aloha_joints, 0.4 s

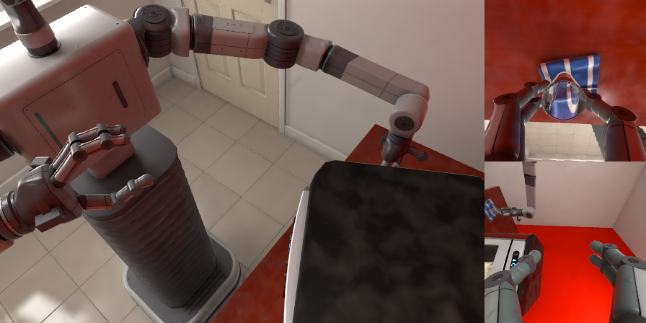R joints 93 82 -67 143 129 -13 -22, 420 -86 1499, 37 93 4, -10 0 99, 74, tips 0 -46 145, 12 45 147, -12 45 147. L joints 71 47 -78 38 -96 77 -100, 621 516 989, 1 0 -100, 0 -100 0, 40, tips 0 28 145, 12 -30 146, -12 -28 147. Torso joints 416. Camera 763 -191 1868, -46 42 -78, 75 65 -9
[1.231, 0.825, -1.360, 0.667, -1.678, 1.351, -1.738, 0.32, 0.000, 0.028, 0.145, 0.012, -0.030, 0.146, -0.012, -0.028, 0.147, 1.631, 1.424, -1.168, 2.496, 2.245, -0.233, -0.384, 0.59, 0.000, -0.046, 0.145, 0.012, 0.045, 0.147, -0.012, 0.045, 0.147, 0.416]

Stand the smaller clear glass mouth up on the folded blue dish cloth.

[1.232, 0.825, -1.360, 0.665, -1.677, 1.351, -1.740, 0.22, 0.000, 0.029, 0.145, 0.012, -0.031, 0.146, -0.012, -0.030, 0.147, 1.631, 1.425, -1.168, 2.496, 2.245, -0.233, -0.384, 0.59, 0.000, -0.046, 0.145, 0.012, 0.045, 0.147, -0.012, 0.046, 0.147, 0.416]
